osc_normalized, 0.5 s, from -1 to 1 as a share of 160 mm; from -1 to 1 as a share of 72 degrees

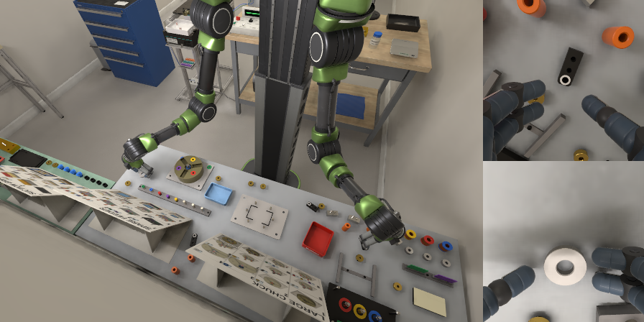R 537 -436 858, 0 0 -100, -18 98 0, 46, tips 0 -32 130, 12 31 131, -12 31 131. L 363 595 934, 1 -1 -100, -66 75 -1, 34, tips 0 26 146, 12 -25 146, -12 -25 146. Base. Camera 798 337 1808, -48 -32 -81, -50 86 -4

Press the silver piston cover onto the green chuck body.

[0.000, 0.000, 0.000, 0.000, 0.000, 0.000, 0.26, 0.000, 0.000, 0.000, 0.000, 0.000, 0.000, 0.000, 0.000, 0.000, -0.406, 0.451, -0.050, 0.004, 0.003, 0.174, 0.45, 0.000, 0.000, 0.000, 0.000, 0.000, 0.000, 0.000, 0.000, 0.000, 0.000, 0.000, 0.000]
